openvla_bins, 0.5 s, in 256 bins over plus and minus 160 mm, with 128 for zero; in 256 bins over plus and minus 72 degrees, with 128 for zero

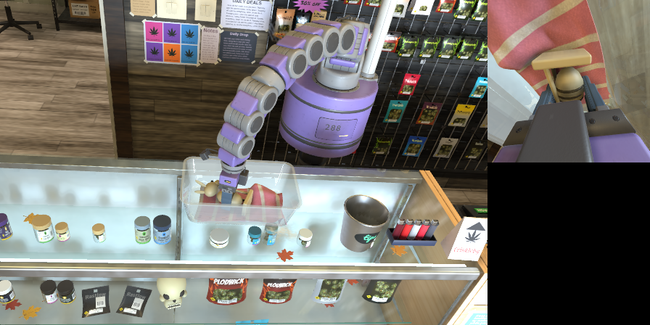R -45 110 1247, -11 79 61, -23 58 -78, 53. Base. Camera 884, 11 -79 -61

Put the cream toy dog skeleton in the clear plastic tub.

127 135 133 128 128 128 130 128 128 128
